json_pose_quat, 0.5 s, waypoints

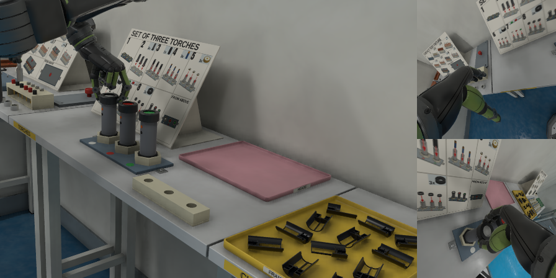R 448 -109 127, 0 0 -100, 32 -95 0, 40, tips 15 20 124, 24 73 125, 6 76 125, -10 42 56, -22 42 51. L 390 217 181, 0 -1 -100, -100 0 0, 96, tips 15 12 123, 21 -106 124, 4 -106 125, -13 -107 122, -28 -104 102. Base. Camera -523 -881 422, 85 42 -31, 46 -88 7
{"right": {"position": [0.448, -0.109, 0.127], "rotation": [0.001, -0.987, -0.162, 0.001], "gripper": 0.040, "thumb": [0.015, 0.020, 0.124], "index": [0.024, 0.073, 0.125], "middle": [0.006, 0.076, 0.125], "ring": [-0.010, 0.042, 0.056], "little": [-0.022, 0.042, 0.051]}, "left": {"position": [0.390, 0.217, 0.181], "rotation": [0.002, 0.707, -0.707, 0.003], "gripper": 0.096, "thumb": [0.015, 0.012, 0.123], "index": [0.021, -0.106, 0.124], "middle": [0.004, -0.106, 0.125], "ring": [-0.013, -0.107, 0.122], "little": [-0.028, -0.104, 0.102]}, "base": [0.000, 0.000, 0.000]}

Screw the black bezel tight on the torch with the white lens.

{"right": {"position": [0.448, -0.110, 0.126], "rotation": [0.000, -0.984, 0.179, 0.005], "gripper": 0.025, "thumb": [0.016, 0.034, 0.121], "index": [0.023, 0.066, 0.123], "middle": [0.006, 0.069, 0.123], "ring": [-0.011, 0.043, 0.056], "little": [-0.021, 0.041, 0.052]}, "left": {"position": [0.391, 0.217, 0.181], "rotation": [0.001, 0.707, -0.707, 0.003]}}
